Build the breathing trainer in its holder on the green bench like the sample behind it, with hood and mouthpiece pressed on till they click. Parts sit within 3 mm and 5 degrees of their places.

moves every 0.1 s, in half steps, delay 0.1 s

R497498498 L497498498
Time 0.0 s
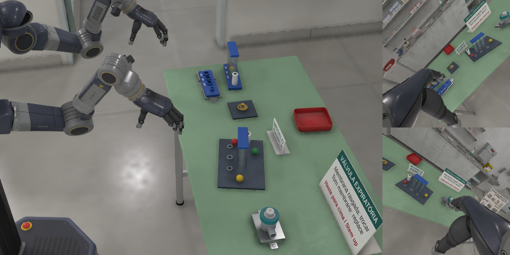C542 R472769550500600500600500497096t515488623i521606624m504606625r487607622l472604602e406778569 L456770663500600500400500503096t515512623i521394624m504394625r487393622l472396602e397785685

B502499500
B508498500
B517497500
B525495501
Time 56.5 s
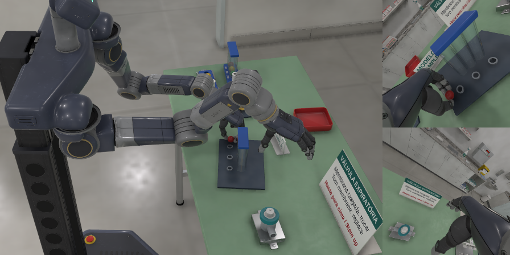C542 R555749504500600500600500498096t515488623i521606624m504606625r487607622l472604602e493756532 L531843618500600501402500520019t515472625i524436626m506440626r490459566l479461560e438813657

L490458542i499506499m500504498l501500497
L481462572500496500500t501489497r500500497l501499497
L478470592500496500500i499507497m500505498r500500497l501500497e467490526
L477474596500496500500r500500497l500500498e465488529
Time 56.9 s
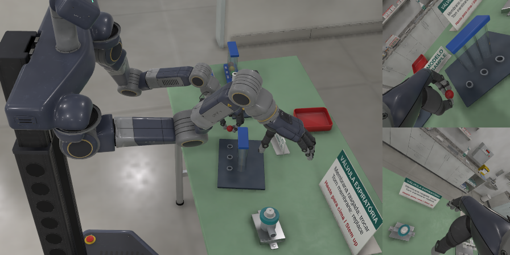C542 R555749504500600500600500498096t515488623i521606624m504606625r487607622l472604602e493756532 L529836625500600501402500518016t515469624i524436626m506440625r490460563l479461557e436812660

L476476601500496500500i499507498r500500497l500500498e469486527
L477476603500496500500e470486526
L478478602r500499497l500499498e475484526
L476478601500496500500e478480528
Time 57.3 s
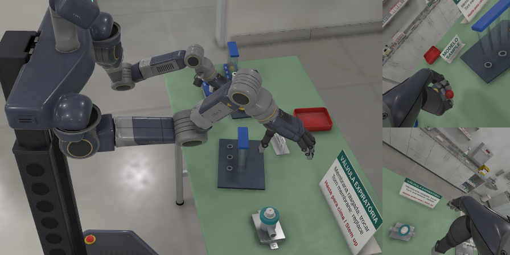C542 R555749504500600500600500498096t515488623i521606624m504606625r487607622l472604602e493756532 L524830649500600501401500515016t515470624i524437626m507440625r490460559l479460554e428809666

L476478601
L478478599500496500500r499499498l500499499
L479476597502496501500
L477476596502496501500
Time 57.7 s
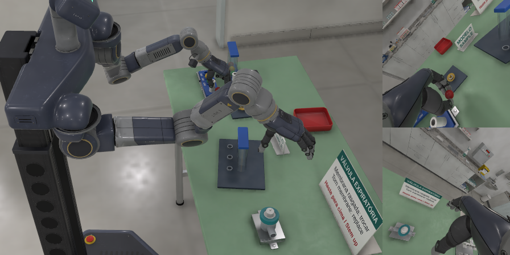C542 R555749504500600500600500498096t515488623i521606624m504606625r487607622l472604602e493756532 L520826669500600500401500513016t515470624i524437626m507440625r490459557l479460552e423805671

L476476598500496500500e491468530
L478476599500494500500e494466533
L479476600e498466530
L480480596500496500500t501487497i499508498r500499499l500499499e502466528
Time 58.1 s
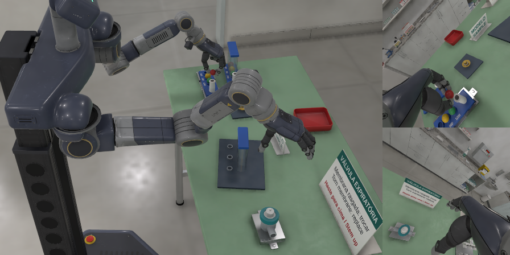C542 R555749504500600500600500498096t515488623i521606624m504606625r487607622l472604602e493756532 L515820694500600500400500509016t515470624i524437626m507440625r490458556l478459552e421799678

L482500590500496500500t501485496m499506498
L483524581503496499500
L486550559i498509497
L490566535
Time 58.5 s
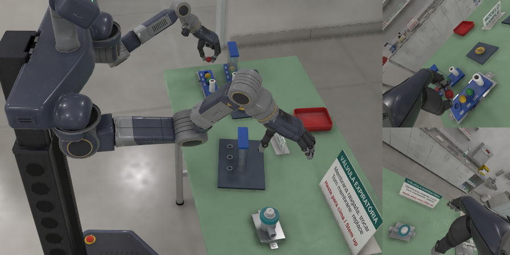C542 R555749504500600500600500498096t515488623i521606624m504606625r487607622l472604602e493756532 L511821714500600500400500506015t515469624i524437626m506440625r490457555l478458551e421794682

L494560513t502486496
L496542502500498500500t502488496i499508497m500504498
L497520498t502489497i499508498m500503498
Lt501490497i499507498
